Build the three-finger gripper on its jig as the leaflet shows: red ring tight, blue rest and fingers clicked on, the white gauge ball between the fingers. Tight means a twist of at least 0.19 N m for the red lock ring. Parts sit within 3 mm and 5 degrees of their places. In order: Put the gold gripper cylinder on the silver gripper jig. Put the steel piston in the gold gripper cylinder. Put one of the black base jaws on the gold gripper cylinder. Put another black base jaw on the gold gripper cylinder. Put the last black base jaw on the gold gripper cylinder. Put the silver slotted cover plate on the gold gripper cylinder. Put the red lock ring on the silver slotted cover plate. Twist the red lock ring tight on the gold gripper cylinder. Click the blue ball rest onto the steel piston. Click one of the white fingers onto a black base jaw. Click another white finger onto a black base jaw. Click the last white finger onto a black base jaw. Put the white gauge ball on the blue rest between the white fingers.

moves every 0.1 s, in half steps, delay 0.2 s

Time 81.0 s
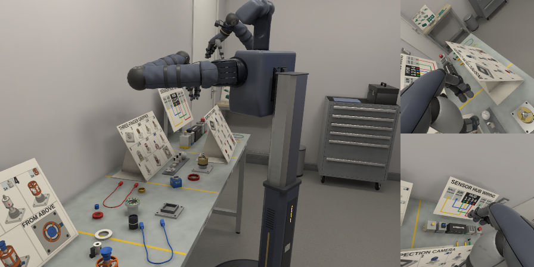C515 R527509715500600500432500573096t515488623i521606624m504606625r487607622l472604602e600510729 L496560659500600500453500412031t515476624i524430625m506430625r490460566l479461560e439529574

B500500416
B500500415
B500500415
B500500414
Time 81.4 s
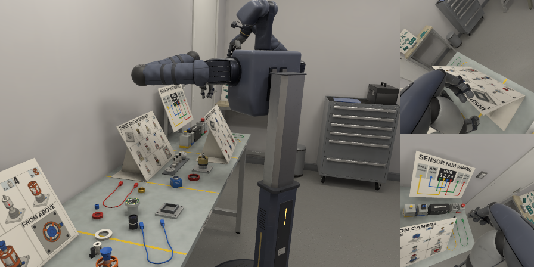C515 R558510723500600500453500588096t515488623i521606624m504606625r487607622l472604602e632510719 L515560676500600500433500426031t515476624i524430625m506430625r490460566l479461560e438529609

B500500415
B500500416
B500500418
B500500419
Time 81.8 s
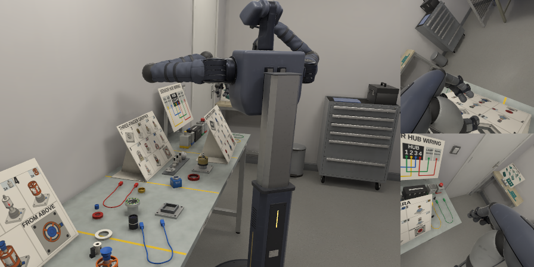C515 R587510723500600500473500596096t515488623i521606624m504606625r487607622l472604602e655510705 L534560687500600500418500443031t515476624i524430625m506430625r490460566l479461560e443529635

B500500422
B500500425
B500500429
B500500433
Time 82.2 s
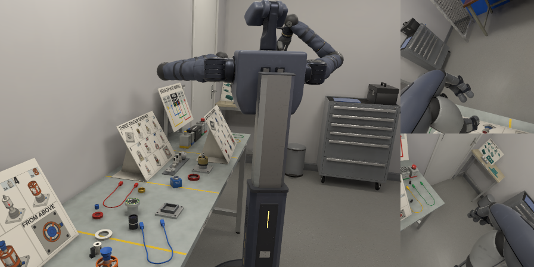C515 R620510715500600500500500600096t515488623i521606624m504606625r487607622l472604602e683510677 L559560695500600500406500467031t515476624i524430625m506430625r490460566l479461560e460528672

B500500437
B500500441
B500500446
B500500452
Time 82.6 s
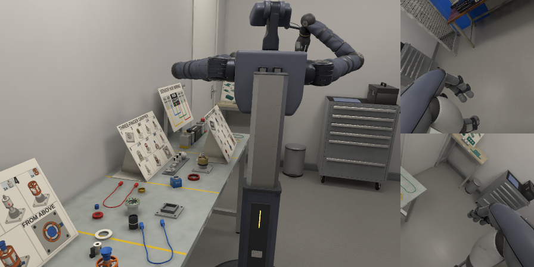C515 R640510705500600500517500599096t515488623i521606624m504606625r487607622l472604602e694510659 L577560696500600500401500483031t515476624i524430625m506430625r490460566l479461560e472528689

B500500458
B500500464
L496498501 B500500470
R496500501 B500500476
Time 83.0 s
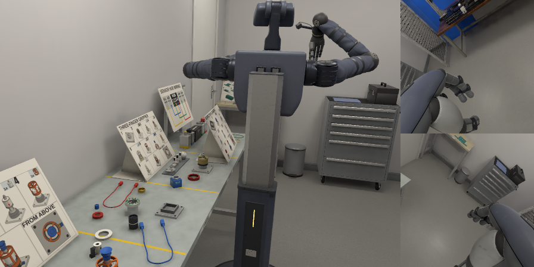C515 R656510694500600500532500595096t515488623i521606624m504606625r487607622l472604602e703510638 L592560694500600500400500499031t515476624i524430625m506430625r490460566l479461560e490528705

B500500482
R497500503 L498500499500498500500 B500500488
hold
L498500500 B504500502
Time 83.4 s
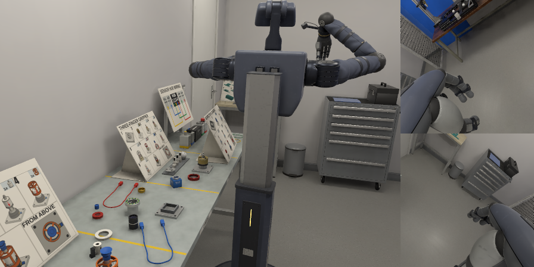C515 R661510690500600500537500593096t515488623i521606624m504606625r487607622l472604602e705510631 L597559693500600500400500504031t515476624i524430625m506430625r490460566l479461560e495528709

B512500507
R501500504 B521500512
B529500516
B537501521
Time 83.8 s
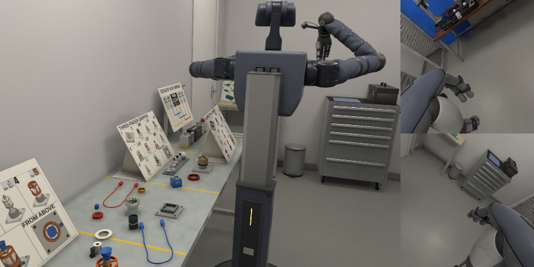C515 R661509692500600500537499593096t515488623i521606624m504606625r487607622l472604602e706510633 L597559695500600500400500503031t515476624i524430625m506430625r490460566l479461560e496528711

B545501525
B552501528
R497500503 B557502530
B561502534
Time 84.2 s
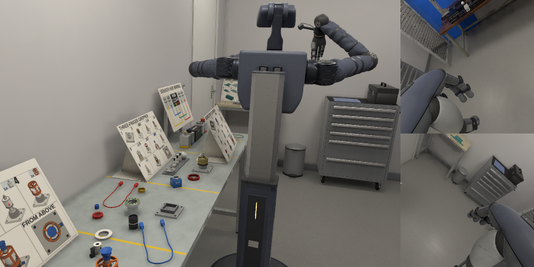C515 R661509715500600500530500595096t515488623i521606624m504606625r487607622l472604602e709510655 L597559714500600500400500496031t515476624i524430625m506430625r490460566l479461560e495528721

B565502534
B567502535
B568502536
L498500500 B567502536
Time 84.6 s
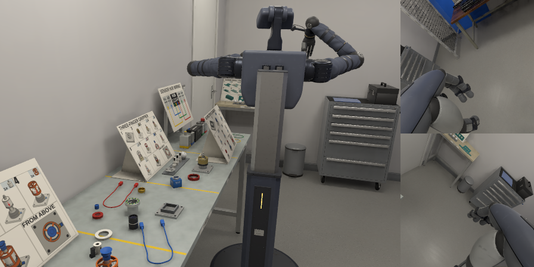C515 R657509749500600500521500598096t515488623i521606624m504606625r487607622l472604602e711509693 L593559741500600500401500486031t515476624i524430625m506430625r490460566l479461560e492528737

B566502536
B563502534
B559502531
B553502528
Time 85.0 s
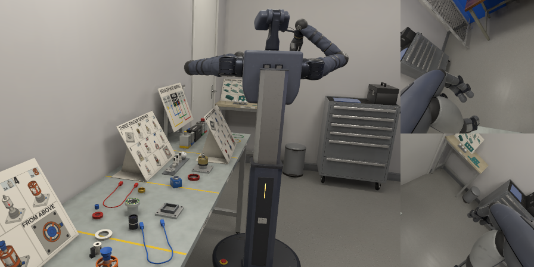C515 R650510785500600500510500600096t515488623i521606624m504606625r487607622l472604602e709509735 L587559770500600500403500475031t515476624i524430625m506430625r490460566l479461560e486528755

B547502525
B540501520
B532501516
L502498493 B524501512
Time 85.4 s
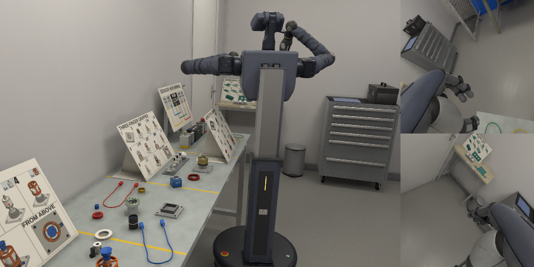C515 R641510812500600500501500600096t515488623i521606624m504606625r487607622l472604602e704509769 L580560792500600500406500467031t515476624i524430625m506430625r490460566l479461560e481528768

B515501508
hold
hold
hold
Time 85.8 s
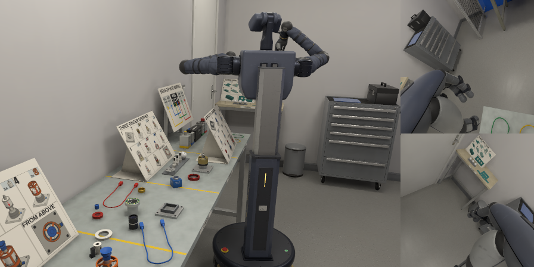C515 R637510822500600500498500600096t515488623i521606624m504606625r487607622l472604602e701509784 L577560801500600500407500464031t515476624i524430625m506430625r490460566l479461560e478528775

hold
hold
R500502506
hold
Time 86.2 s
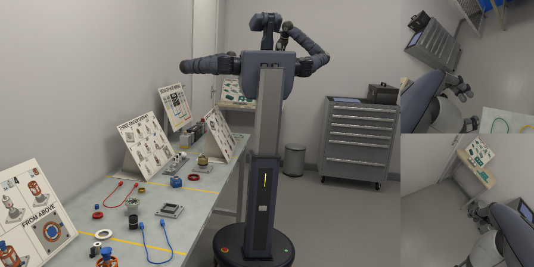C515 R637509821500600500498500600096t515488623i521606624m504606625r487607622l472604602e701509784 L577559799500600500407500464031t515476624i524430625m506430625r490460566l479461560e478528775

hold
hold
B500500500
Lt500504501i499495501m500504498
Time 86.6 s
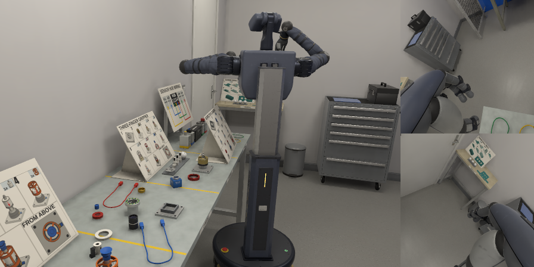C515 R637510821500600500498500600096t515488623i521606624m504606625r487607622l472604602e701510784 L577559800500600500407500464031t515476624i524430625m506430625r490460566l479461560e478528775

Lt500515502i497483502m499516487
Lt500526501i496475501m499525469
Lt500529498i493472497m500522460
Lt500523496i494480496m501510468
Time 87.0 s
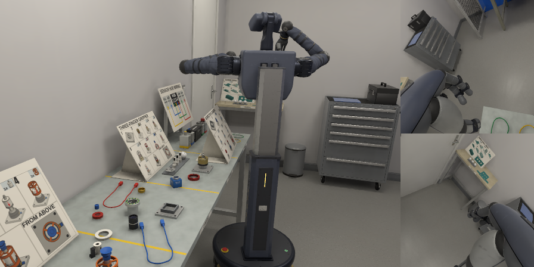C515 R637509821500600500498500600096t515488623i521606624m504606625r487607622l472604602e701510784 L577559800500600500407500464040t515485626i522419627m505441617r490460566l479461560e478528775

Lm501502480
hold
Lm500500495
hold
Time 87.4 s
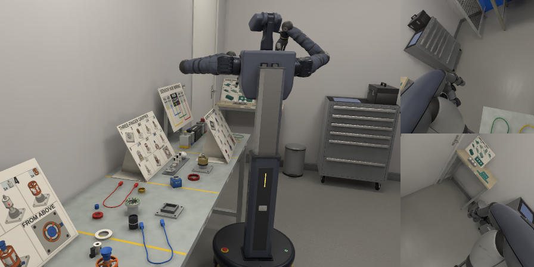C515 R637509821500600500498500600096t515488623i521606624m504606625r487607622l472604602e701510784 L577559799500600500407500464071t515511623i516395624m506457577r490460566l479461560e478528775

hold
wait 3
L485522508500494500500t500487502i499513502
L469546516500488500500t500481502i499518502
L451568525500478500500i500516501
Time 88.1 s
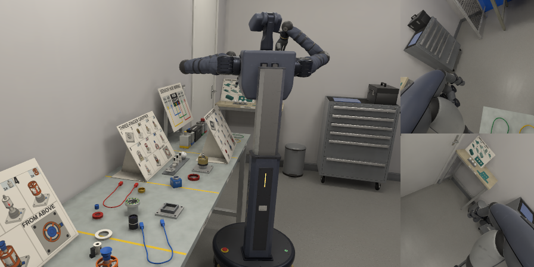C515 R637509821500600500498500600096t515488623i521606624m504606625r487607622l472604602e701510784 L577560800500600500407500464071t515512623i515395624m506457574r490460566l479461560e478528775

L440582532500470500500t500487500i500511500
L433592536500460500500t500487500i500511500
L429594539500452500500t500486500i500512500
L428594541502448500500t500488500i500512500
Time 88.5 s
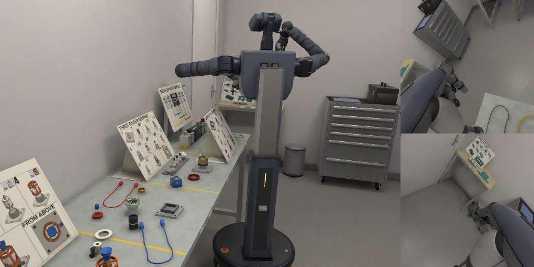C515 R637509821500600500498500600096t515488623i521606624m504606625r487607622l472604602e701510784 L566575806500600499415500447041t515492624i515415625m506457574r490460566l479461560e471534766

L425592540502446501500t501498500i501502500
L422592536500444502500t501495499i501506499m500500498r500500498l500500498
L420592533500444502500t500498500i500503500m500500501r499500500l500499500
L419592529502446500500t500497500m500500501r500500501l500500501e495522472
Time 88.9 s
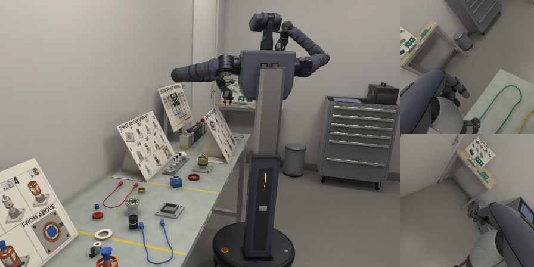C515 R637509821500600500498500600096t515488623i521606624m504606625r487607622l472604602e701510784 L550596814500600500442500419025t515481624i515425626m506457574r490460566l479461560e466540755

L418590527502450500500t500498500i500502500m500500501r500500501l500500501
L420590526502454501500t500499500i500501500
L425592523500458502500t500497499i500504499
L438584518500466500500t500501500i499500500
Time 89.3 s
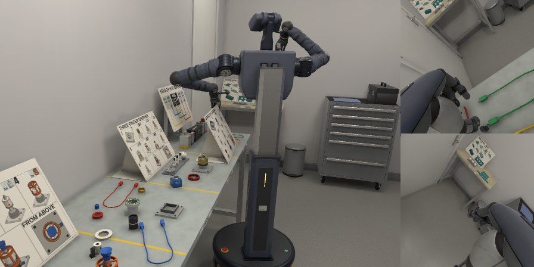C515 R637509821500600500498500600096t515488623i521606624m504606625r487607622l472604602e701509784 L532616821500600500477500403019t515477624i515429625m506457574r490460566l479461560e465546749

L452574514500474500500t500501500
L471560509502482501500
L484548504502488501500
L494526501
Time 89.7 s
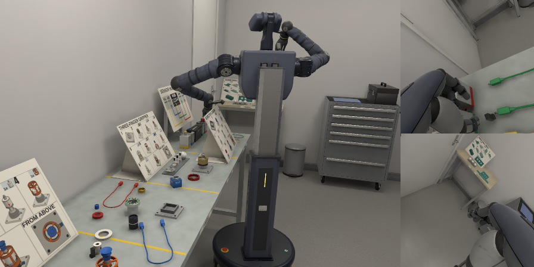C515 R637509821500600500498500600096t515488623i521606624m504606625r487607622l472604602e701509784 L520633825500600499500499400019t515477624i515429625m506457574r490460566l479461560e466553747

L498508500500498500500
hold
hold
L510516489500506500500
L520534481500512500500e507510502
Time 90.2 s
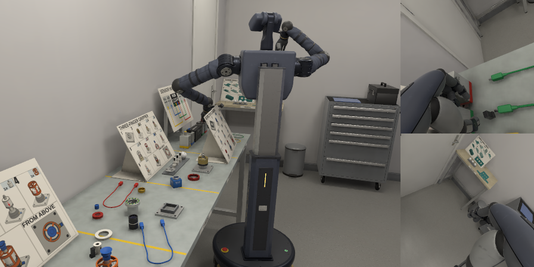C515 R637509821500600500498500600096t515488623i521606624m504606625r487607622l472604602e701509784 L518638825500600500504500400019t515478624i515429625m506457574r490460566l479461560e468556747

L515540486500510502500
L508542492
L506550492
L506558490
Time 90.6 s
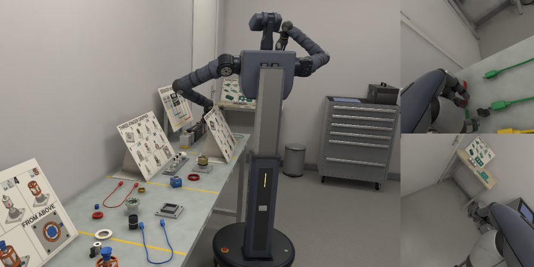C515 R637509821500600500498500600096t515488623i521606624m504606625r487607622l472604602e701509784 L520641823498600502499502400019t515478624i515429625m506457574r490460566l478461560e469557747

L506558490
hold
hold
Ll503499500
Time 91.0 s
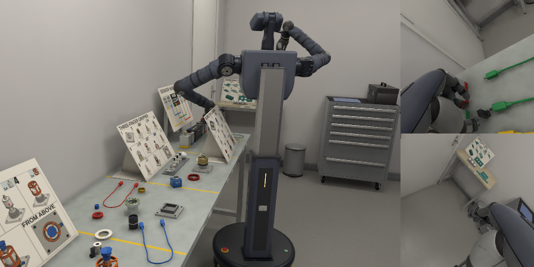C515 R638509819500600501498499600096t515488623i521606624m504606625r487607622l472604602e701510784 L520642824494600506499506400019t515478624i515429625m506457574r490460566l476462559e470560747

L505552486l504499500
L505536486
L503516489l504499500
L503494495l504499499
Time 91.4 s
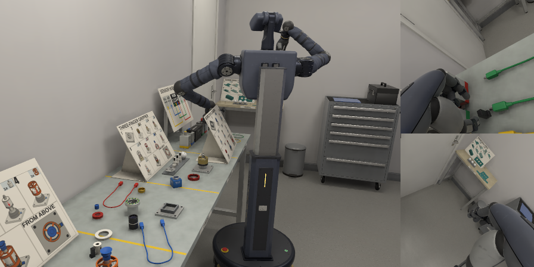C515 R638509819500600501498499600096t515488623i521606624m504606625r487607622l472604602e701510784 L520642824493600506499506400020t515478624i515429625m506457574r490460566l476462560e470560747

L507474502l504499499
L507458513
L506452515l501500500
L506470509l499501500
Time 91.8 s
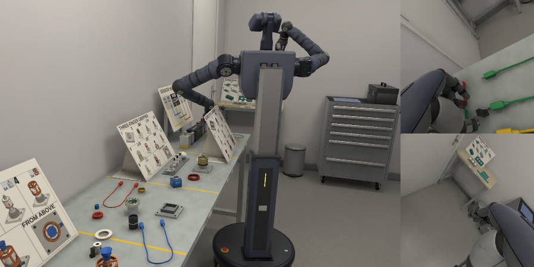C515 R637510822500600500498500600096t515488623i521606624m504606625r487607622l472604602e701510784 L521640823498600501498501400020t515478624i515429625m506457574r490460566l480460560e469557747

hold
hold
hold
L500498500500514498500
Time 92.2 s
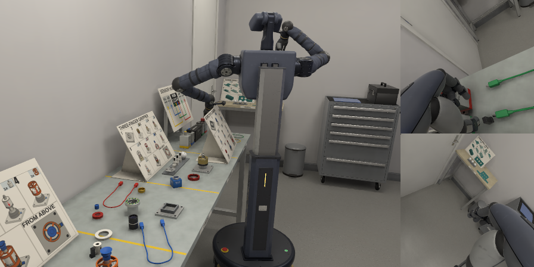C515 R637509821500600500498500600096t515488623i521606624m504606625r487607622l472604602e701509784 L522633825499600500498500400020t515478624i515429625m506457574r490460566l479461560e468555748

L502496500500530500500
L502494500500546500500e487466505
L505496497500556500500
L504496499500558500500
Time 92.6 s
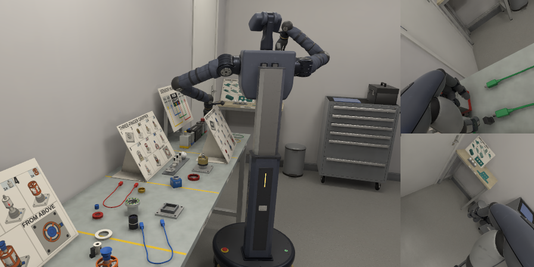C515 R637509821500600500498500600096t515488623i521606624m504606625r487607622l472604602e701509784 L522633826500600500487500401020t515478624i515429625m506457574r490460566l479461560e467553748

L506498499500558498500e496454526
L504496499500552498500
L502496500500546500500
L502500500500544500500
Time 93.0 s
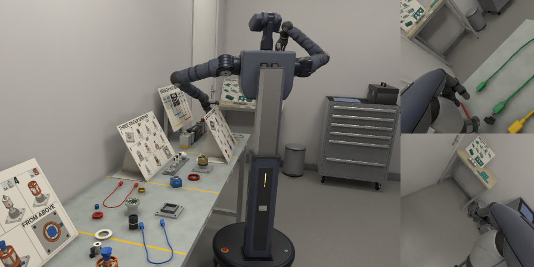C515 R637509821500600500498500600096t515488623i521606624m504606625r487607622l472604602e701509784 L523632825500600500448500415020t515478624i515429625m506457574r490460566l479461560e465544752

L502500500500546500500
L503502497500552500500
L505502497500558500500
L504500499500564498500
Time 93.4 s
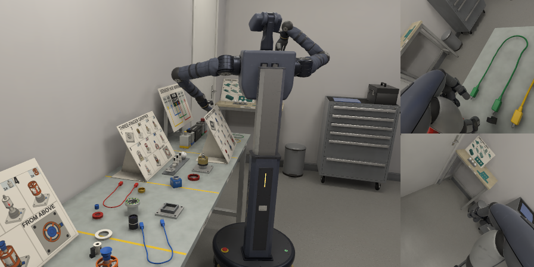C515 R637509821500600500498500600096t515488623i521606624m504606625r487607622l472604602e701509784 L524632825499600500422500437020t515478624i515429625m506457574r490460566l479461560e467540757

L504500499500568498500
L502502500500568500500
L502504500500568500500
L500504500500568500500
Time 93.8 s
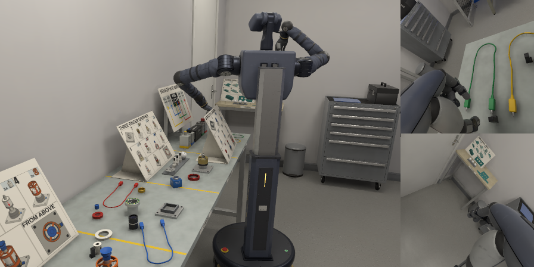C515 R637509821500600500498500600096t515488623i521606624m504606625r487607622l472604602e701509784 L524632825500600500401500485020t515478624i515429625m506457574r490460566l479461560e472547762

L498506499500568502500e544510551
L498504499500568502500
L498504499500566500500
L495506497498566500500
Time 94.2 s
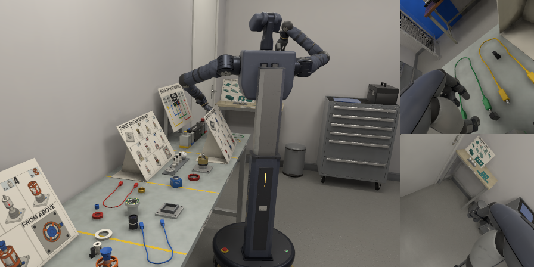C515 R637509821500600500498500600096t515488623i521606624m504606625r487607622l472604602e701509784 L524633825500600501404500529020t515478624i515429625m506457574r490460566l479461560e479550769

L493506496499568502500e548500542
L493506496500568502500
L493506498500568502500
L493508496500566502500
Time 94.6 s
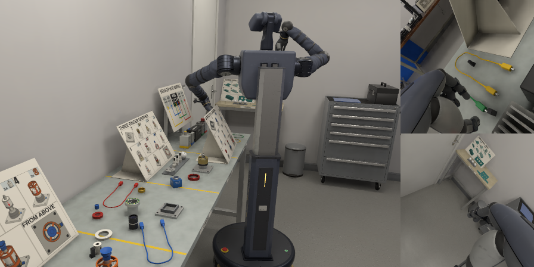C515 R637509821500600500498500600096t515488623i521606624m504606625r487607622l472604602e701509784 L523634824501600500430501572020t515478624i515429625m506457574r490460566l479461560e489551778

L490508494500564500500e531496523
L490508494498556500500e525494518
L493510498500546502500e520498514
L497512497500536502500e515500509
